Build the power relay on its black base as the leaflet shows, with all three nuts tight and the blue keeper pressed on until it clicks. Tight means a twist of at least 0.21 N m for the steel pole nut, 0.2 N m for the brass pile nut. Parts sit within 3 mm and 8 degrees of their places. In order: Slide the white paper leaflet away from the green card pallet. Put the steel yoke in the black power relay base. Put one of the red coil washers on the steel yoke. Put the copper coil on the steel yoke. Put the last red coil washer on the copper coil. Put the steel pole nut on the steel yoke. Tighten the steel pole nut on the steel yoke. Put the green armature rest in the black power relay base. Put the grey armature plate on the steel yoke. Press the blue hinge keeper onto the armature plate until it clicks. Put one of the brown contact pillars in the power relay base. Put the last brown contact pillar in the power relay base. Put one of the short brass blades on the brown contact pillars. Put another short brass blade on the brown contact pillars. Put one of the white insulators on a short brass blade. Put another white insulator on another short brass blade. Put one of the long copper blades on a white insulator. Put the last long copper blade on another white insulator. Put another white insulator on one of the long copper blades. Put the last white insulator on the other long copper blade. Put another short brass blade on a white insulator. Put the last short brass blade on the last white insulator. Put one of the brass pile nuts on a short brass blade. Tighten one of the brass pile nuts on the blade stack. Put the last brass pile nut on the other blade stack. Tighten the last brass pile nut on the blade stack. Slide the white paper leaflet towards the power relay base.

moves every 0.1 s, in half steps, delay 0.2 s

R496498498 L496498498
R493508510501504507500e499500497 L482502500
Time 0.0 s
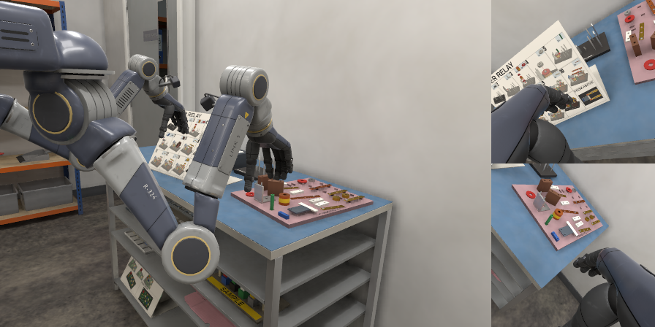C514 R511554431500600500551500586096t515488623i521606624m504606625r487607622l472604602e479570379 L441547533500600500449500414096t515512623i521394624m504394625r487393622l472396602e386556485

R489524526503512521500e498500490 L460510500
R484538537505522538500e496500485 L434518498500498500500
R480548544509530549500e494502481 L414522497500496500500
R481552546512534556500e489504481 L403524496500494500500
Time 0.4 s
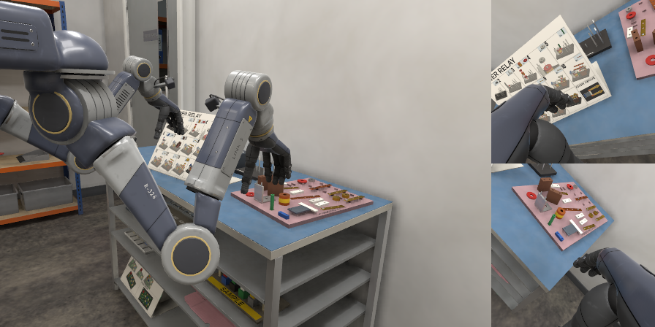C514 R508559436483599503558508581096t515488623i521606624m504606625r487607622l472604602e478570377 L434549533500600500449500414096t515512623i521394624m504394625r487393622l472396602e382560485

R482552545513534558500e484510483 L397524495500494500500
R483548543516534557500e473522500 L396522497500496500500
R484546541518536556500e459534515 L396522501497496501500
R481548542519534555500 L396524501497494501500
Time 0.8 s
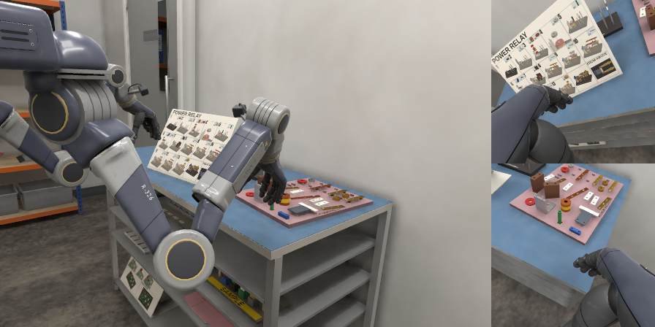C514 R503571447446581521569529566096t515488623i521606624m504606625r487607622l472604602e475573374 L412555533501600501453501412096t515512623i521394624m504394625r487393622l472396602e371570483

R477552545521532551500 L395522499500494500500
R479546541519528541500 L401520497500496500500
R482538531514520530500 L405520497499496502500
R488524519507512517500 L420518498499496502500
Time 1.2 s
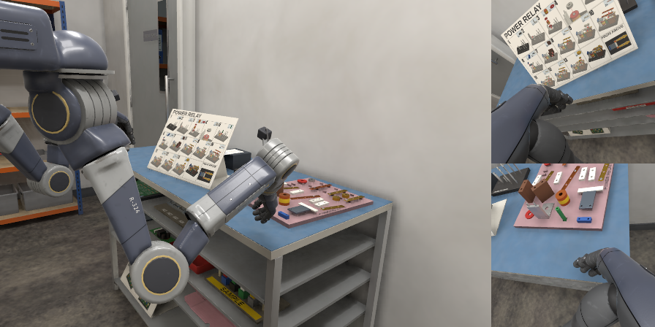C514 R499580458428551547569547555096t515488623i521606624m504606625r487607622l472604602e462581379 L389560533501600500456501410096t515512623i521394624m504394625r487393622l472396602e361576480

R494508508 L442512500
L466506501
L487502498
L496500498
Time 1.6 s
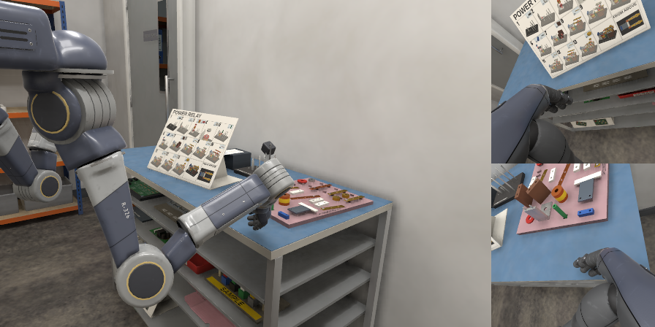C514 R497583461427543553568551553096t515488623i521606624m504606625r487607622l472604602e458583380 L376563533500600500458500409096t515512623i521394624m504394625r487393622l472396602e356579478

hold
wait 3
R497498496
hold
hold
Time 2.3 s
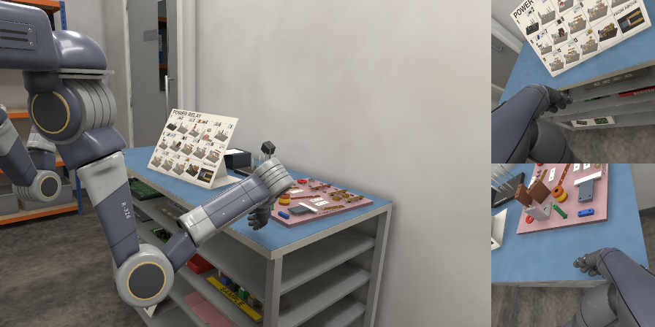C514 R497583460427544553568550553096t515488623i521606624m504606625r487607622l472604602e458583380 L376563533500600500458500409096t515512623i521394624m504394625r487393622l472396602e356579478

R498498499
R498492499 L498494499
R498480499e501482498 L498482499e499484502
R498466499e499466497 L498466499e498466499
R496454498e501456498 L497454496e499456502
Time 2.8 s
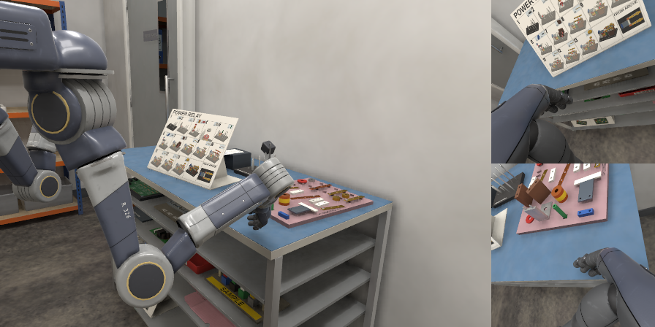C514 R497582460427544553568551553096t515488623i521606624m504606625r487607622l472604602e459582380 L376562533500600500458500409096t515512623i521394624m504394625r487393622l472396602e356578478

R496446498e504456500 L497446496e501454507
R498448499e504456500 L498450499e502454505
R498456499e502458501 L498456499e502458501
R498458499e500458500 L498458499e500458500
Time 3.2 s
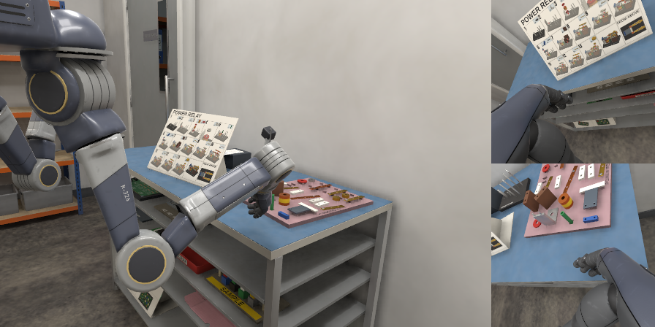C514 R497571460427544553568550553096t515488623i521606624m504606625r487607622l472604602e459572380 L376551533500600500458500409096t515512623i521394624m504394625r487393622l472396602e356567479

R498456499502500501500e500458500 L498456499e500458500
R498460499e498458499 L498460499e502460496
R498472499e496462500 L496472498e497466487
R498486499 L497486496
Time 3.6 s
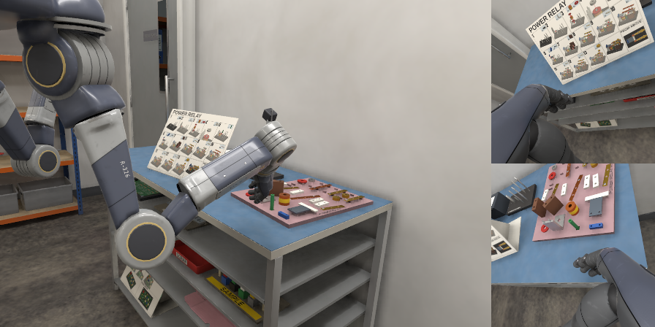C514 R497562461427543553568550553096t515488623i521606624m504606625r487607622l472604602e459562380 L376542533500600500458500409096t515512623i521394624m504394625r487393622l472396602e356558479

L498496499
hold
L498498499
hold
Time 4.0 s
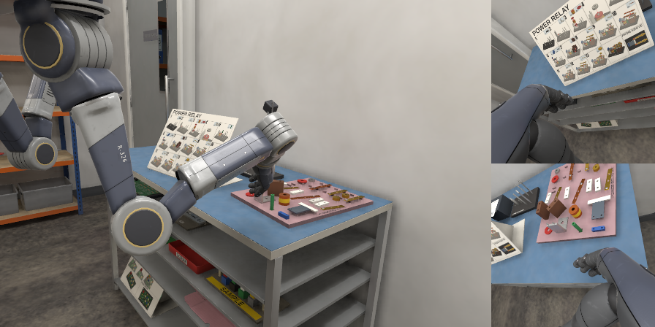C514 R497560461427543553568550553096t515488623i521606624m504606625r487607622l472604602e458560380 L376539533500600500458500409096t515512623i521394624m504394625r487393622l472396602e355556478

hold
B504501501
B511503504
R499500502 B520505507
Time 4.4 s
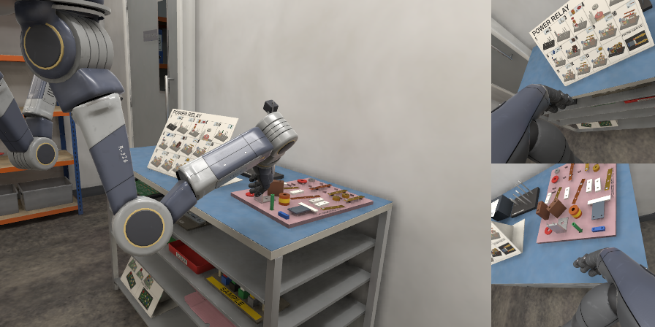C514 R497560461427543553568550553096t515488623i521606624m504606625r487607622l472604602e459560381 L376539533500600500458500409096t515512623i521394624m504394625r487393622l472396602e356556479

B528506509
B536508512
B542510514
B547511516
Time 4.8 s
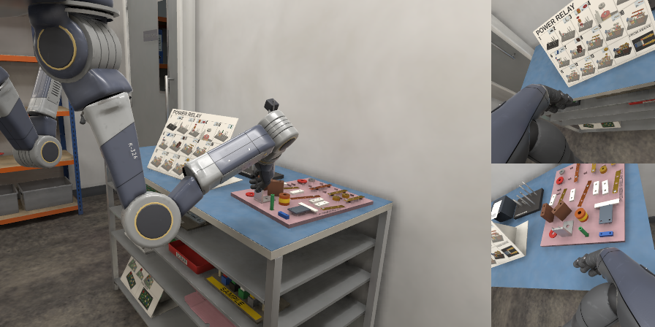C514 R499559473426543551567550555096t515488623i521606624m504606625r487607622l472604602e463560394 L376539542500600500460500408096t515512623i521394624m504394625r487393622l472396602e357556489

B550512517
B553513518
B555513519
B555513519
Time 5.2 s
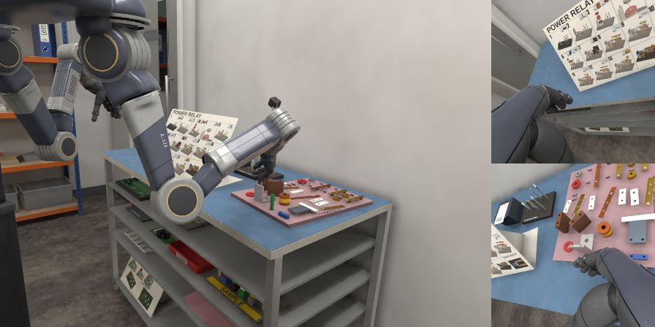C514 R502560501423543547564550558096t515488623i521606624m504606625r487607622l472604602e469560421 L375539564500600500465500406096t515512623i521394624m504394625r487393622l472396602e359556510

B554513518
B552513517
B548511516
B542510514
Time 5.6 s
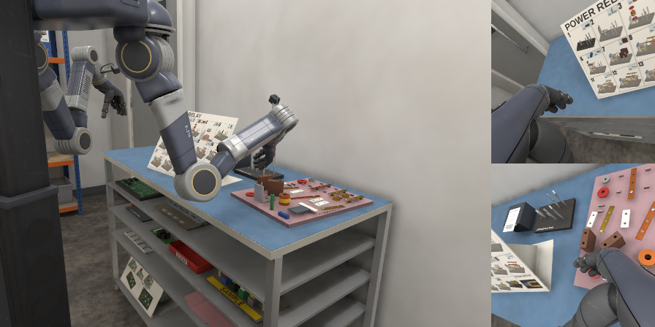C514 R503560532421543543561550562096t515488623i521606624m504606625r487607622l472604602e475560450 L373539588500600500470500405096t515512623i521394624m504394625r487393622l472396602e360556533

B535508512
B529507510
B521505508
B513503504
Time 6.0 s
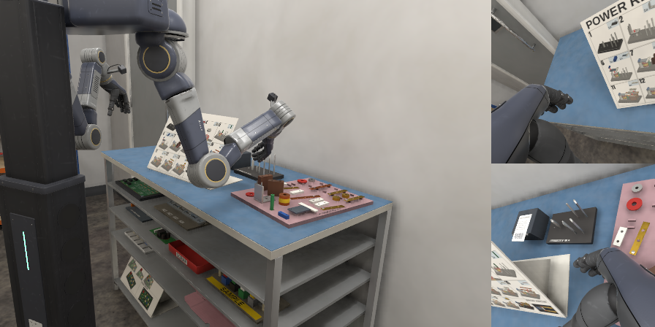C514 R502560557419543539558550564096t515488623i521606624m504606625r487607622l472604602e478560470 L370539607500600500474500403096t515512623i521394624m504394625r487393622l472396602e359556548

hold
hold
hold
hold
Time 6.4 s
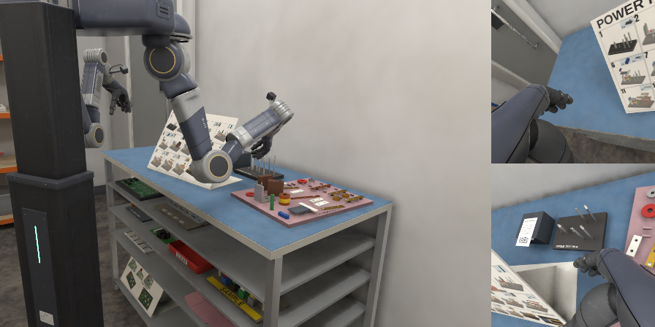C514 R502560561418543538557550565096t515488623i521606624m504606625r487607622l472604602e478560474 L369539610500600500475500403096t515512623i521394624m504394625r487393622l472396602e359556552

Ri501500500r500489501l500498501
Ri502500500m501500500r500458494l502476507
Rm502500500r502436467l506446496
Ri502500500r503447447l507438468
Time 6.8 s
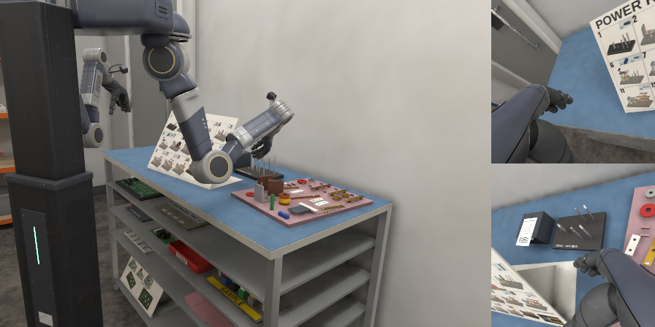C514 R502560560418543539557550565096t515488623i522605624m504606625r487592623l472599605e479560474 L370539610500600500475500403096t515512623i521394624m504394625r487393622l472396602e359556552

Rr502475452l504460454
Rl502487464
hold
Rt500501500i500499500m500499500r500500498l501500494
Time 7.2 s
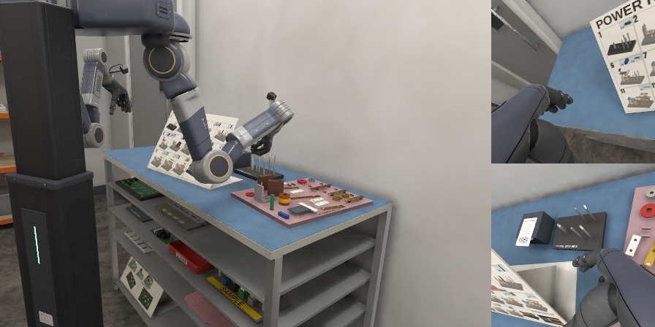C514 R502560560418543539557550565096t515488623i524605624m506606625r490540570l478538570e478560474 L370539609500600500475500403096t515512623i521394624m504394625r487393622l472396602e359556552

R489506504t500509501i500488501m500491500
R473516512t500511501i500485501m500488500
R460526520t500515501i500486500m500488500
R452530524t500513500i500489500m500488500
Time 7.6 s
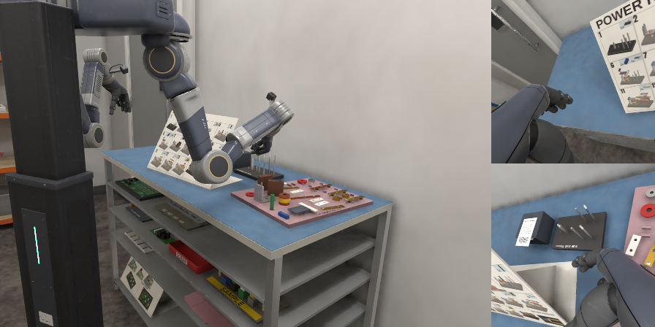C514 R501561561418543539557550565092t515493624i524598625m506601625r490540567l479539561e476561474 L370539610500600500475500403096t515512623i521394624m504394625r487393622l472396602e359556552

R449532527t500513500i500488500m500488500
R448532526t500514500i500487500m500488500
R446530524t500513500i500488500m501488500
R447528523t500511500i500493500m501488500
